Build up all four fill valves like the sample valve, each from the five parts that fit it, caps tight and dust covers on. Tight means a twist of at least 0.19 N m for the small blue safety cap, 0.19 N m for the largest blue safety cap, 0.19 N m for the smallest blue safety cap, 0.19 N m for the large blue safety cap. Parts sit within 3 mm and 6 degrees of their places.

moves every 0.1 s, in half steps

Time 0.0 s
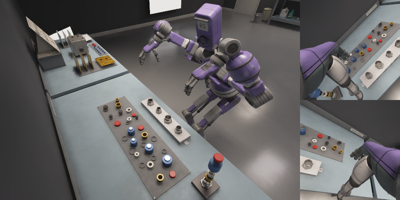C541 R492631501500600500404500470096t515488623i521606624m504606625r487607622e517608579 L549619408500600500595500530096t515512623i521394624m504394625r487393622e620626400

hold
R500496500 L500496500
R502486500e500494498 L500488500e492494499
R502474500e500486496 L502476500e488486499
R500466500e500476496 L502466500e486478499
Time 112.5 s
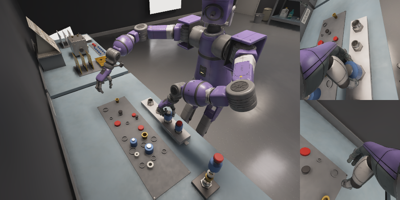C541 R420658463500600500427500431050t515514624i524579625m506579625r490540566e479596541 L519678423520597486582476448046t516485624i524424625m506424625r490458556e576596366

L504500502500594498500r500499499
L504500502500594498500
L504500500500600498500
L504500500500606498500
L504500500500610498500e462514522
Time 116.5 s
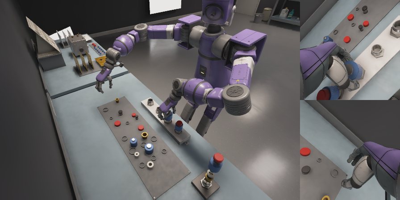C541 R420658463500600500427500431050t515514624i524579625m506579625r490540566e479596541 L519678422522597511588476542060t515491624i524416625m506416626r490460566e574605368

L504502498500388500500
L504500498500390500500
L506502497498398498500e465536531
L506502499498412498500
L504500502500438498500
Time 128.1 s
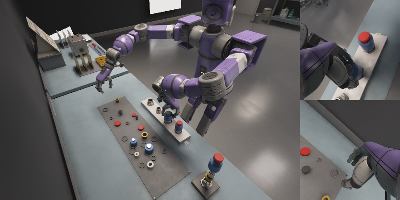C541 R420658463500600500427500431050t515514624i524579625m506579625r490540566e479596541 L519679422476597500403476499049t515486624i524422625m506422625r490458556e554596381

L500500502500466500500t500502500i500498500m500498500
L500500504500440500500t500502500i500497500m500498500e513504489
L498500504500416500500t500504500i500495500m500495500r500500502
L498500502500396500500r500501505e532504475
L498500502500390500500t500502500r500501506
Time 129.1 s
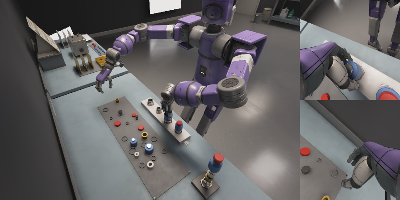C541 R420658463500600500427500431050t515514624i524579625m506579625r490540566e479596541 L519679422505597475519475405059t515490624i524417625m506416625r490460565e569596370

L496498498502394502500
L498500500500400500500e537520483
L498500498500398500500e541548486
L498500496500394502500
L497498494500390502500
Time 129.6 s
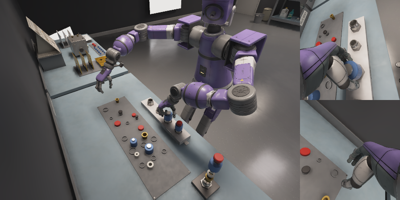C541 R420658463500600500427500431050t515514624i524579625m506579625r490540566e479596541 L519679422522597490589476461059t515490624i524416625m506416625r490460566e579602366

L498500496500388500500
L498502496498388500500
L500502496498388500500e480538518
L502500496498390500500
L504500496498388500500e462532528
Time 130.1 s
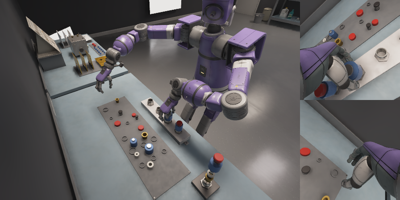C541 R420658463500600500427500431050t515514624i524579625m506579625r490540566e479596541 L519679422520597514579476556059t515490624i524416625m506416625r490460566e576613369

L504502498500390500500e459528530
L504502498500388500500
L506500499498400498500e467534533
L506502499498416496500e466512525
L504500500498446498500
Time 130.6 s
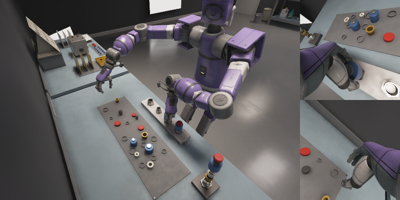C541 R420658463500600500427500431050t515514624i524579625m506579625r490540566e479596541 L519679422502597524511476596059t515490624i524416625m506416625r490460566e568620377

L502500500500478498500e486494505
hold
hold
L500500500500502500500t500498500i500502500m500501500
L498500500500504500500t500494500i500505500m500505500
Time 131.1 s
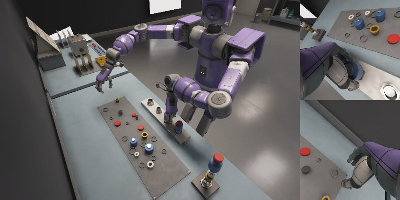C541 R420658463500600500427500431050t515514624i524579625m506579625r490540566e479596541 L519679422500597524502476597057t515490624i524418625m506417625r490460566e566619377

L500500500500504500500i500505500
L500500500500504500500t500495500i500505500m500505500
L500500500t500501500i500505500m500505500
L500500500500504500500i500505500m500505500
L500500500500504500500t500495500i499502500m500502500
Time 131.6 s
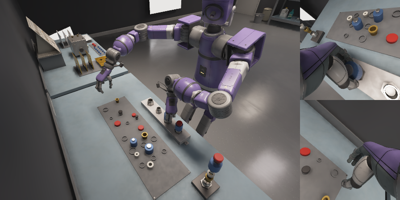C541 R420658463500600500427500431050t515514624i524579625m506579625r490540566e479596541 L519679422501597524505476597049t515488624i524424625m506424625r490460566e566619377

L500500502500508500500t501480497i499507499m500506498r500499498
L498500502500520500500t502467493i498513498m500512496r500500497
L498500500500536500500t502466491i498517497m500515495r500500497
L496500500500554500500t502465490i498519496m500517495r500500497
L496500500500570500500m500518495r500500497e518472478
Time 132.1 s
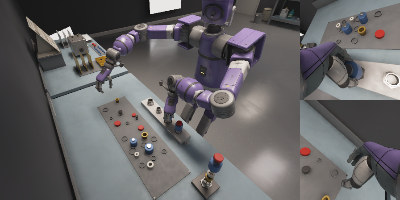C541 R420658463500600500427500431050t515514624i524579625m506579625r490540566e479596541 L519679422509597522536477590044t515483624i523424625m506424625r490460562e568616375

L496500500502588500500t503466490r500500497
L496500502502606500500r500500497e535458469
L496500504502612500500
L498500504502614498500r500499497
L499500506502614498500e524458480
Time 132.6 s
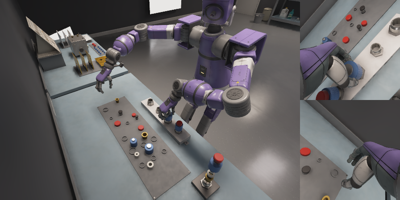C541 R420658463500600500427500431050t515514624i524579625m506579625r490540566e479596541 L519679422524597504595476519044t515483624i524424625m506424625r490459557e576607368

L501500506502614498500
L503500506502608498500r500499499
L503500506502606498500e488456499
L502500504500602498500e470448507
L504500504500598498500
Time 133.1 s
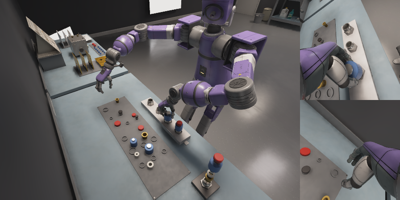C541 R420659463500600500427500431050t515514624i524579625m506579625r490540566e479596541 L519680422516597483568476431044t515483624i524424625m506424625r490458556e575595367

L504500504500596498500
L504500502498598496500
L504500502498602498500
L506500501498608498500
L506500499498610498500e458510526
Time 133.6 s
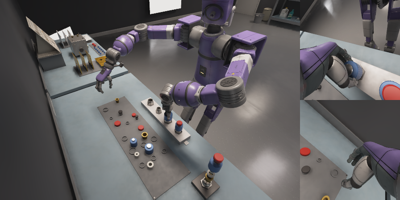C541 R420658463500600500427500431050t515514624i524579625m506579625r490540566e479596541 L519680423496597477484476404044t515483624i524424625m506424625r490458556e568596370

L506500499498598498500
L504500498498582500500
L504500498496576500500e468496523
L504500498496574500500
L504500498498568500500
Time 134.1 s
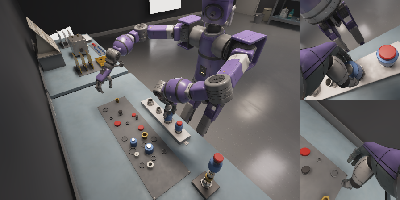C541 R420658463500600500427500431050t515514624i524579625m506579625r490540566e479596541 L519680423481597486423477440044t517483624i523424625m505425625r490458556e559597376

L504500496498564500500e477492516
L504500496496558502500t498465490i499519496m501516495r499499500
L503500494496552502500
L501500494496548502500
L501500490496544502500t494465490m501514495
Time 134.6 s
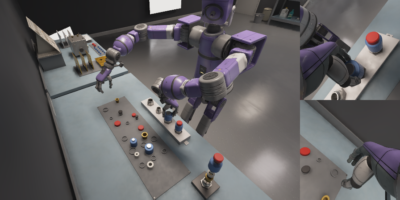C541 R420658463500600500427500431050t515514624i524579625m506579625r490540566e479596541 L519680424477597497404477483043t523483625i522423625m504428625r489457556e555596380

L501498488496538502500t491465489m501513495
L501500488496532502500t488465489e493486507
L501500490496520502500t486465489
hold
Lt487466489i500518496m503515495
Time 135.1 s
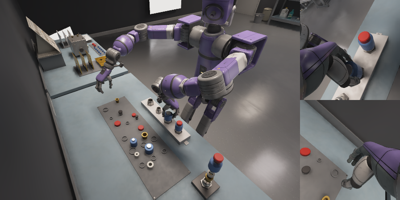C541 R420658463500600500427500431050t515514624i524579625m506579625r490540566e479596541 L520680422478597501403478499043t521483624i523425625m504426625r489457556e553595381

hold
Rt500499500i500502500m500502500 Lt492475494i500512498m501511497
R502500496 L500500500498506504500t497493499i499503499m500504499
R503502492 L500500500498508504500t500501500i498499500m499500500
R505504489500498500500 Lt500501500i499498500m499499500
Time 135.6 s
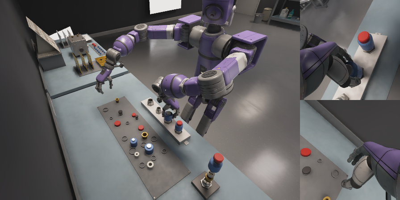C541 R421659462500600500427500431053t515513624i524581625m506581625r490540566e479596540 L520680422477597501403477501046t522485625i523423625m504425625r489457556e553595381

R505504491 L498500500498506502500t499501500i499498500m500498500
R505504491500498500500 L498500500498502502500t499501500i500498500m500497500
R505506489 Lt498506500i500494500m501494500r500501502
R508510481500496500500 L500500500500498500500t496508500i500491500m501491500r500501505
R510514477 L500496500500494496500t495505500i500494500m502494500r500501505
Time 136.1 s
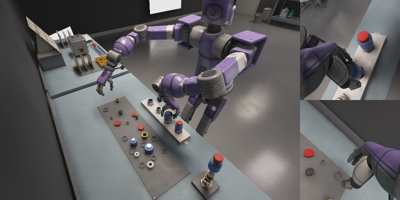C541 R423661458500600500429500429053t515513624i524581625m506581625r490540566e478597538 L520680422476597500403476502061t519492625i523415625m504416625r489458559e553595381

R512516475500496500500e494500480 L498484500501480486500t496501500i500499500r501501505
R512518475500494500500 L496472500502466474500r501501505
R512516475 L494466501505448469500m501500500r500501504
R514518473500496500500 L494466501507432471500e506506495
R513518471500494500500 L497470494507428483500e524500478
